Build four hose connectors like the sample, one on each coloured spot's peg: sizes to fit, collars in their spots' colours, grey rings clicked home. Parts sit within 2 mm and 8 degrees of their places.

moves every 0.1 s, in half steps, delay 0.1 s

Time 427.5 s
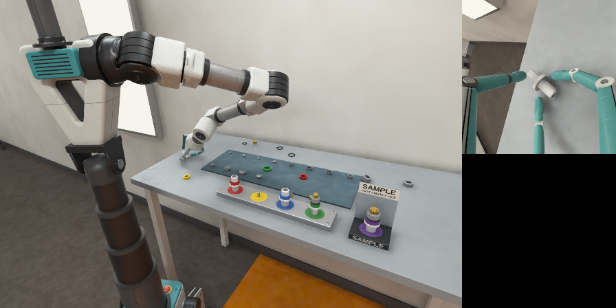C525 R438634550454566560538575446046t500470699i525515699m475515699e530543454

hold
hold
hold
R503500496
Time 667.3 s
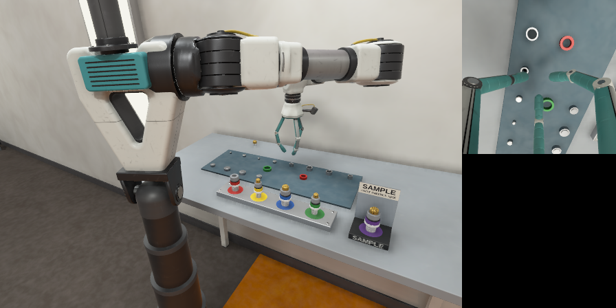C525 R557615495494600498422494437038t500474700i522512699m478513700e586524417

R522516619502528499500e453516604
R523514617501528497500
R524514614503526496500
R523514608503526496500
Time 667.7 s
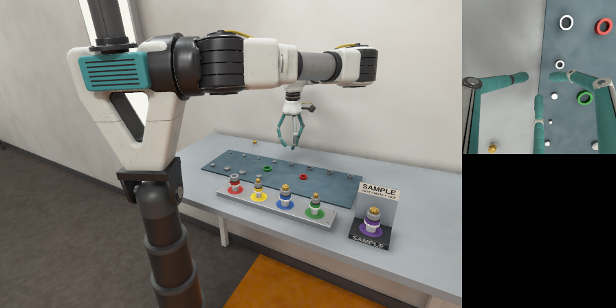C525 R561618514494600498413494450038t500474700i522512699m478513700e580526433

R524512601504524498500
R521510584502522499500
R518510568502520499500
R512508548502518499500
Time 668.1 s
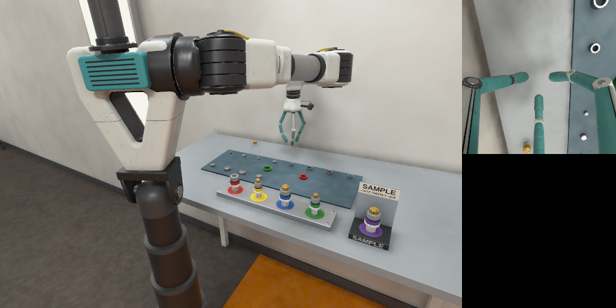C525 R564620531494600499407494463038t500474700i522512699m478513700e570529447

R506506533502516499500
hold
hold
hold
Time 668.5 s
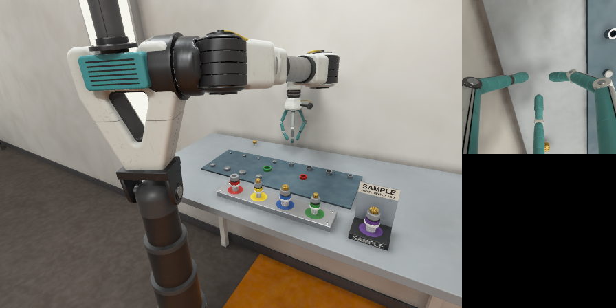C525 R566621538494600500404494471038t500474700i522512699m478513700e565530454

hold
hold
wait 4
B501502500
B506511500
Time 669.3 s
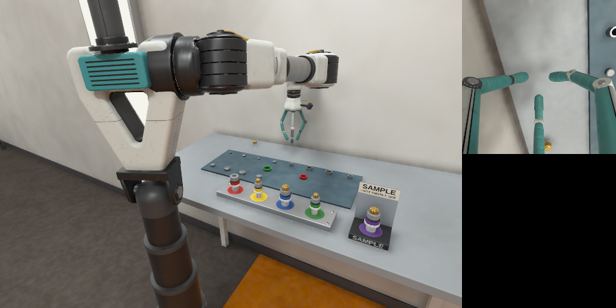C525 R566621538494600500404494472038t500474700i522512699m478513700e565530454

B512524500
B518537500
B522546501
B526552501
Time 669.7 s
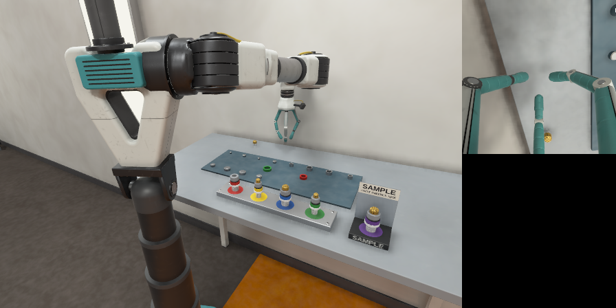C525 R556622546493600500404494472038t500474700i522512699m478513700e556530460

R492496497501500497500 B527554501
B527553501
B525548501
B522541501
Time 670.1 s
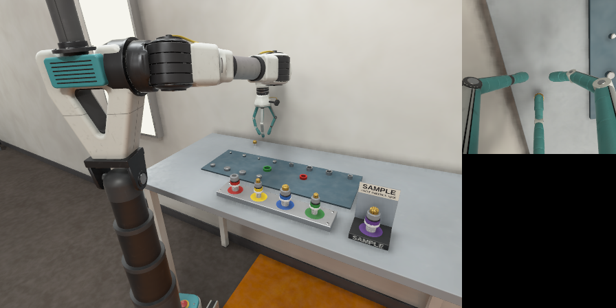C525 R531620561495600500404496471038t500474700i522512699m478513700e534530476

B517532501
B512522501
hold
hold
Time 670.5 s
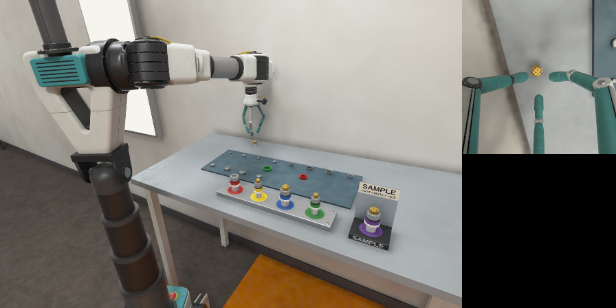C525 R520621570495600500404496471038t500474700i522512699m478513700e521531486

hold
hold
hold
hold
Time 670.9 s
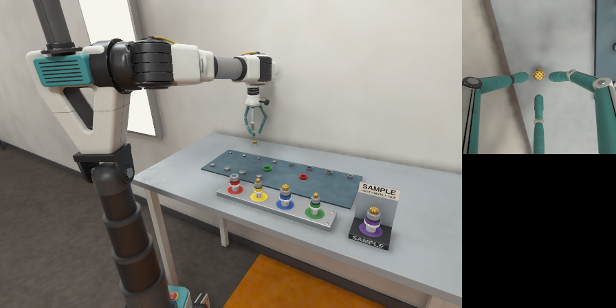C525 R523622570494600501404495471038t500474700i522512699m478513700e521531486

hold
hold
hold
hold
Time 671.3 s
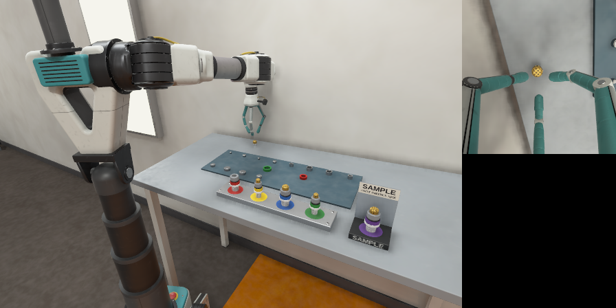C525 R521621570495600501404495471038t500474700i522512699m478513700e521530486

R503504496
R503508496
R505516497
R508524498
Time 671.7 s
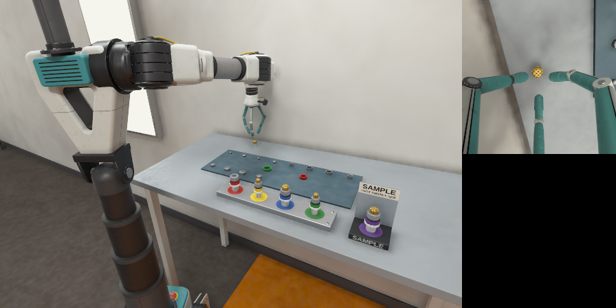C525 R521622570495600500404495471038t500474700i522512699m478513700e521531486

R510534497
R508540498
R505542497
R504544495
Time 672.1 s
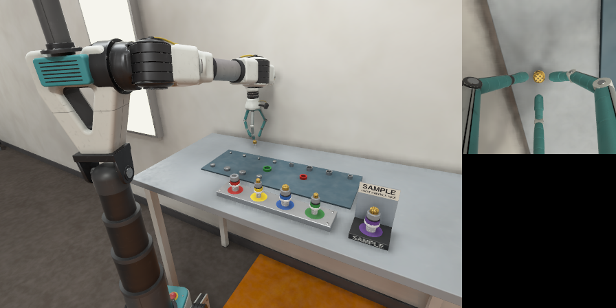C525 R523627570495600500404495471038t500474700i522512699m478513700e519533487

R503540496
R503532496
R501524497
R501516497
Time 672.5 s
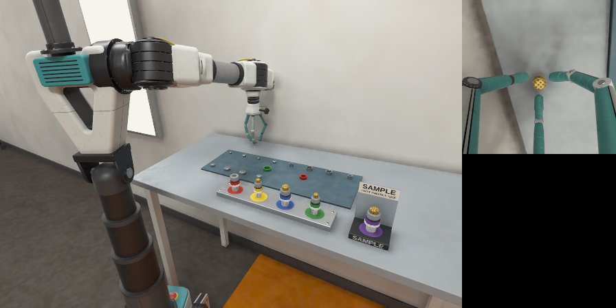C525 R523633570495600500404495471038t500474700i522512699m478513700e518536488

hold
hold
hold
Rt500504500i498499501m503498500
Rt500506500i494496501m505497500
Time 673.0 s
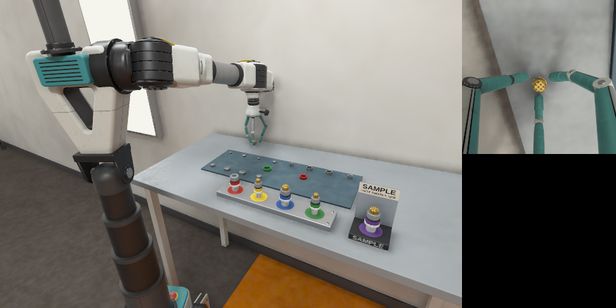C525 R523635570495600500404495471038t500474700i522512699m478512700e517537488

Rt500506499i496498500m505497499
Rt500506500i495497500m505497500
Rt500504498i495497498m505497498
Rt500512496i485491494m515492494
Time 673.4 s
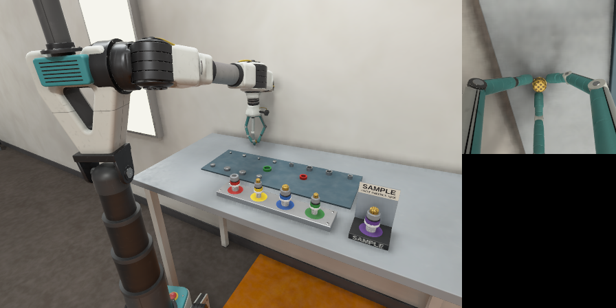C525 R523635570495600500404495471023t500483700i516509700m485509699e517537488

Rt500502499i497498499m503499499
Rt500507499i490495498m509495498
Rt500514496i482490493m517490494
Rt500518494i477487490m523487490
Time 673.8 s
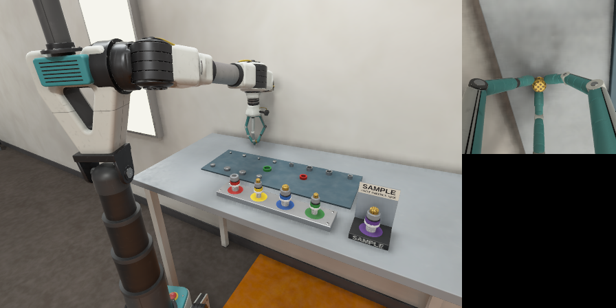C525 R523635570495600500404495471018t500485699i514507699m487507699e517537488

Rt500514495i481489492m519489492
Rt500511497i484492494m515491494
Rt500508497i487493495m513493495
Rt500507498i488494496m512494496
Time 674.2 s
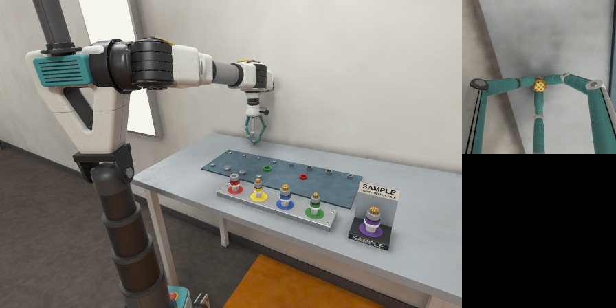C525 R523635570495600500404495471017t500486698i513507699m487507699e517537488

Rt500507498i489494496m510494496
R501498497t500506498i490495496m510495496
R501492497m510495497
R500480496i491495497m509495497
R501464493i490495496m510495496
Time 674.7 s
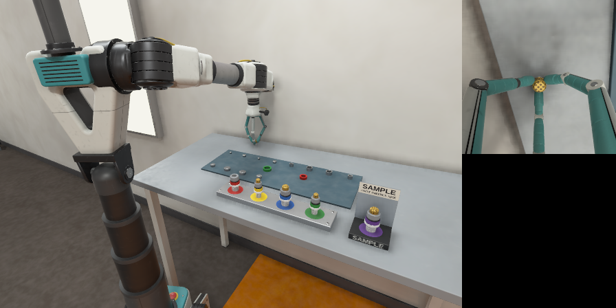C525 R523634570495600500404495471017t500486698i513508699m487507699e517537488

R500448487t500507498i489494496m511494496
R493440465
R486438442
R481448415
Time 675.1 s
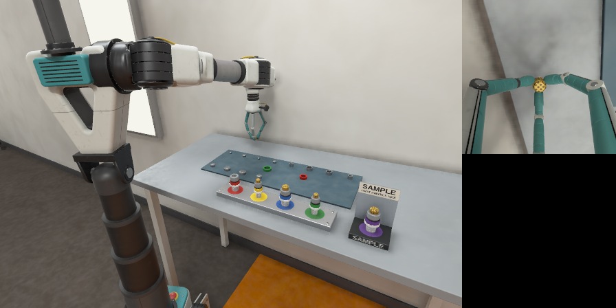C525 R523628568495600501404495471017t500486698i513508699m487507699e521533485

R478460397
R477468386
R477472381
R476474380497500504500
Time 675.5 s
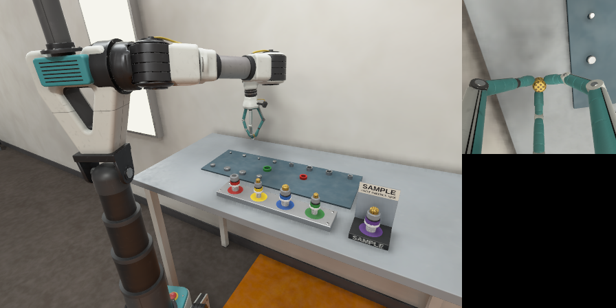C525 R519620554496600501404496471017t500486698i513507699m487507699e533528471

R475474378
R472478377
R471480378
R471484378
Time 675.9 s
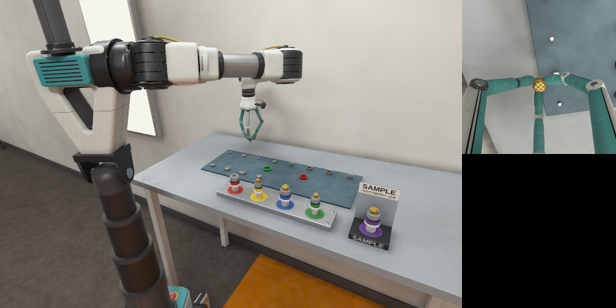C525 R515616535495600501404495471017t500486698i513507699m487507699e541525455

R471486380
R474490381497500504500
R474494381
R474494381
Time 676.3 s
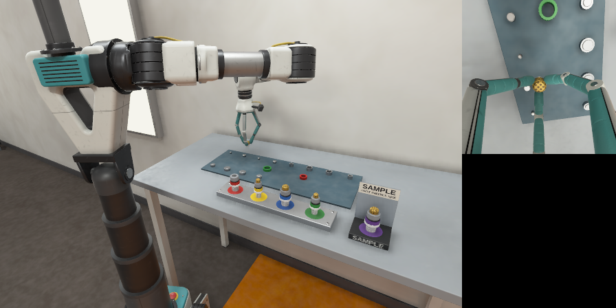C525 R510614516494600501404495471017t500486698i513507699m487507699e545523440

R473494379
R473494379
R473494379
R472492377i489495496m512495496
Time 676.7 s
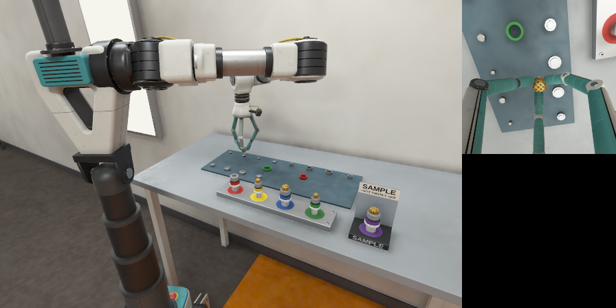C525 R506613497494600500404494471017t500486698i513507699m487507699e547519424

R472490377
R472490377499500503500e490470397
R473490379e483472394
R472494386e480474400
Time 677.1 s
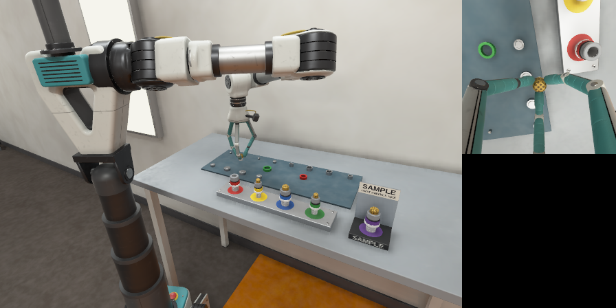C525 R502611478493600500404494471017t500486698i513508699m487508699e547514408

R473498395e476476411
R474504410
R478510428498500501500
R485514454
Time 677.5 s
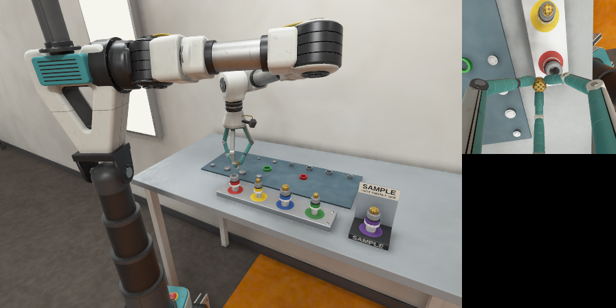C525 R498611460493600500404493471017t500486698i513508699m487508699e543510393

R493516477
R497514490
hold
hold
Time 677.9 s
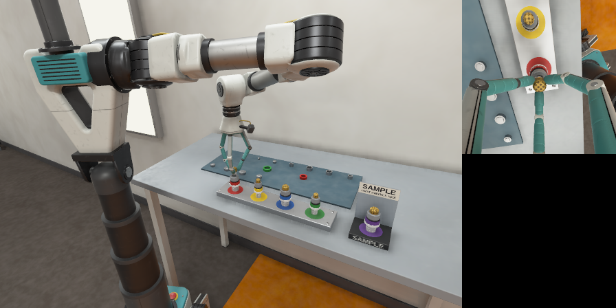C525 R496613455492600500405493471017t500486698i513508699m487508699e542509389

hold
Rt500506498i488496496m511494496
hold
hold
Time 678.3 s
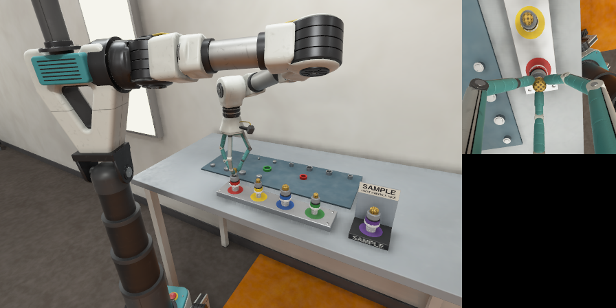C525 R496613454492600500405493471017t500486698i513508699m487508699e542509389

hold
R501502502
Ri488494496m513494496
hold
hold
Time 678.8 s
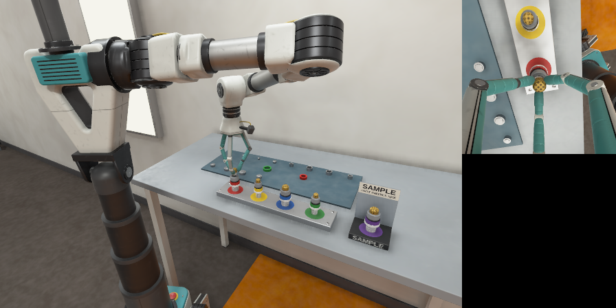C525 R496613455492600500405493471017t500486698i513508699m487507699e542509390

hold
R499502498i488495496m512495496
R499504498
R497504499
R497504499
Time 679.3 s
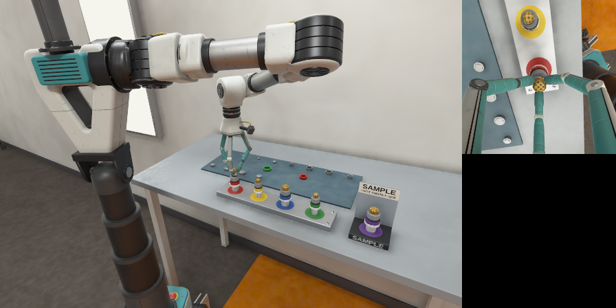C525 R496614455492600500405493471017t500486698i513508699m487508699e542509390

hold
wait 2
R500504500
hold
R500506500
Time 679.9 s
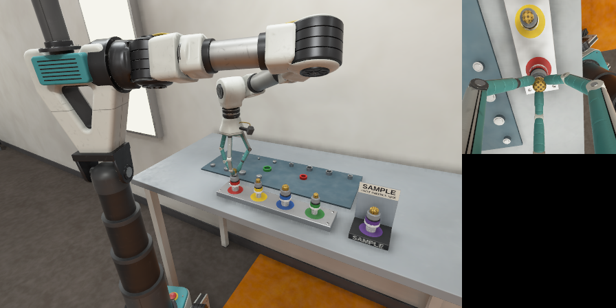C525 R495614455492600500405493471017t500486698i513508699m487508699e542509390

R499508498
R499512498
R499512498
R499512498
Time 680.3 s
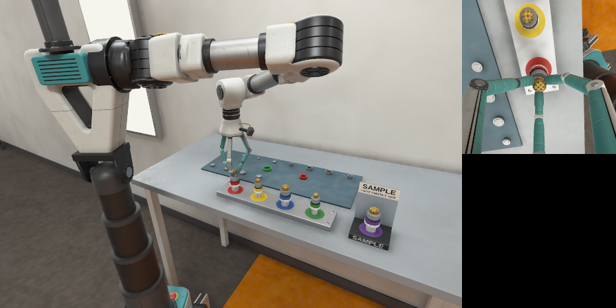C525 R495615455492600500404493471017t500486698i513508699m487508699e543509391

hold
R499506498
R499506498
hold
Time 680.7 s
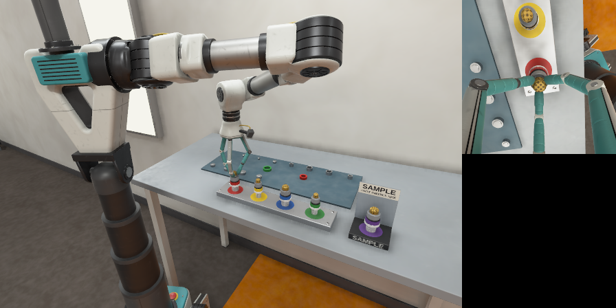C525 R495616455492600500405493471017t500486698i513508699m487508699e543510392

hold
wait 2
Rt500503499i494498498m506497498
Rt500501500i500500501m500500501
Rt500499500i501500500m499501500
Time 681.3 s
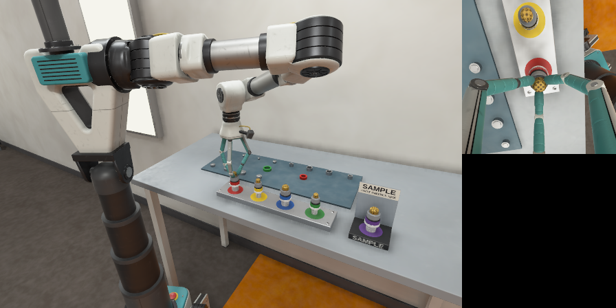C525 R495617455492600500405493471017t500486698i513508699m487508699e543510392

Rt500498500i501501500m499501500
Rt500497500i501501499m499501499
Rt500497500i502501500m498501500
Rt500492500i507504500m493504500
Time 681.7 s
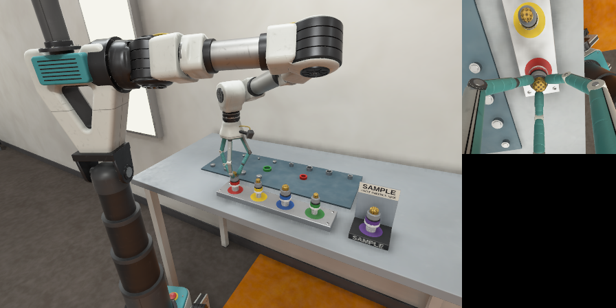C525 R495617455492600500405493471022t500483698i515509699m485509699e543510392

hold
Rt500494501i505503500m495503500
hold
hold
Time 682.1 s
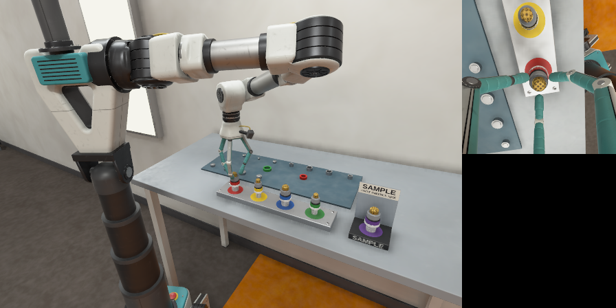C525 R495617455492600500405493471038t500475699i522513699m478513699e543510392

hold
R500496500
R502490499
R502478499
R503468501
R510464511
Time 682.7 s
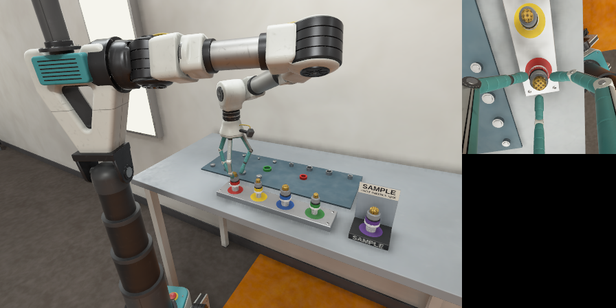C525 R495615455492600499404493471040t500474699i522513699m478513699e543509391

R522464520
R535472533500494500500
R544482542500486500500
R550490548500478500500
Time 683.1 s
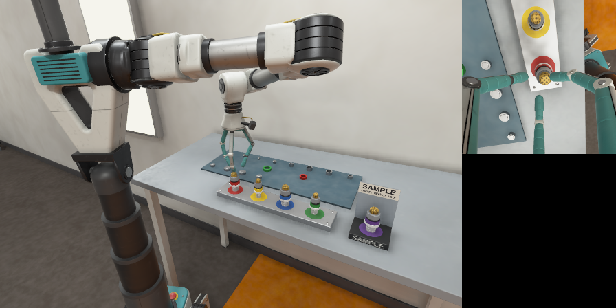C525 R498610458492600500405493471040t500474699i522513699m478513699e542509390

R555494550500474500500
R559492544502470499500
R566490536502466499500
R572490526502464499500
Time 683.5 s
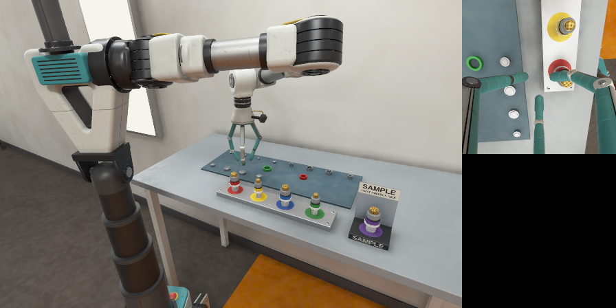C525 R507608466492600498409492458040t500474699i522513699m478513699e543509393

R575492519502462499500e497504490
R575494515502460499500
R574494513502458499500
R574492513502456499500
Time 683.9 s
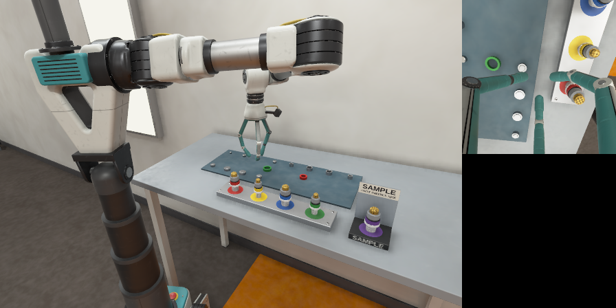C525 R520607470493600497420493441040t500474699i522513699m478513699e543510392

R574492513502454499500
R574492513502452499500
R575492511502452499500
R575492511502452499500
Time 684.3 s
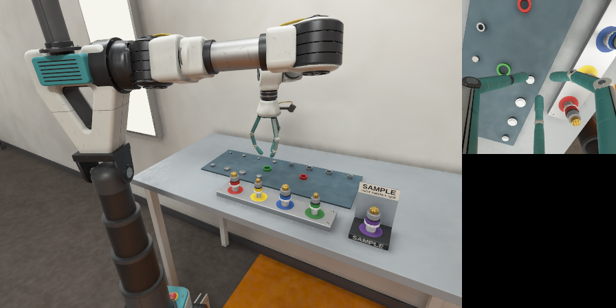C525 R533606473494600497437493422040t500474699i522513699m478513699e543509392

R577492510501452497500
R576492512501452497500
R577492514501454497500
R577492514502454499500
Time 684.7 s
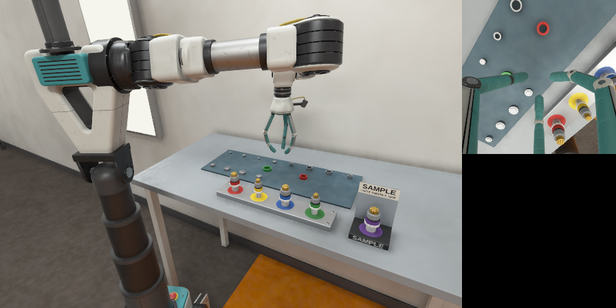C525 R547604476495600495460494409040t500474699i522513699m478513699e543509393

R576492512502456499500
R574490513502456499500
R573488514502458499500
R569490512501460497500
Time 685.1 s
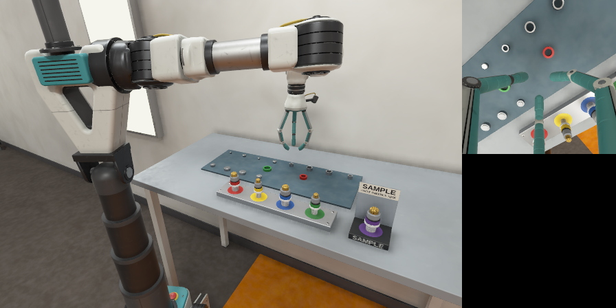C525 R560603479496600495484495401040t500474699i522513699m478513699e544510395

R564490510501462497500
R553492506501466497500
R541494506502468499500
R529496503500472500500
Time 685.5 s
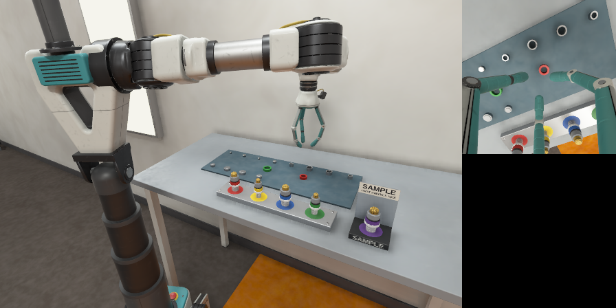C525 R571601483498600495505495400040t500474699i522513699m478513699e545510398

R519498502500474500500
R511498499
hold
hold
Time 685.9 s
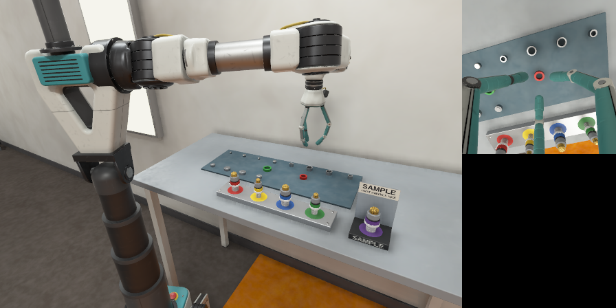C525 R575601484498600495520495402040t500474699i522513699m478513699e545511400

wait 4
R496498497
R494498497
hold
hold
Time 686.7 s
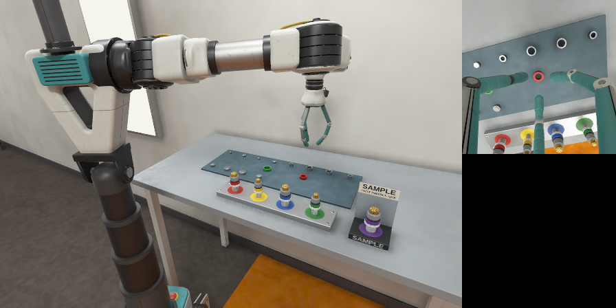C525 R575601484499600495521495402040t500474699i522513699m478513699e545511400

hold
hold
hold
hold
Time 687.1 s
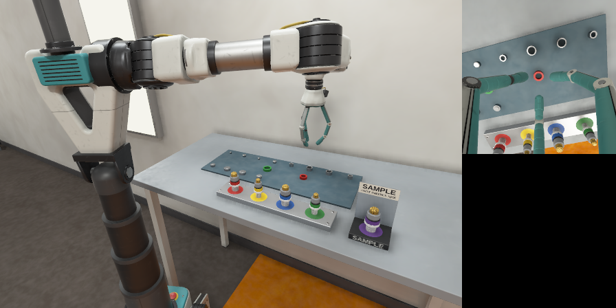C525 R575601484499600495521495402040t500474699i522513699m478513699e545511400

hold
hold
hold
hold
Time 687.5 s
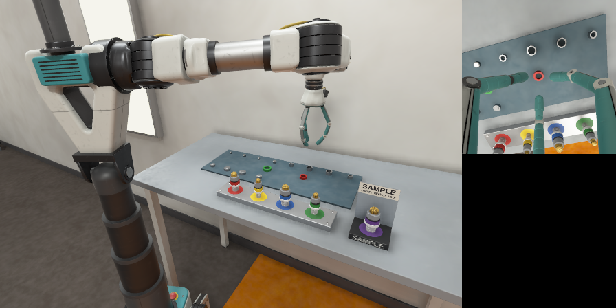C525 R575601484499600495521495402040t500474699i522513699m478513699e545511400

done
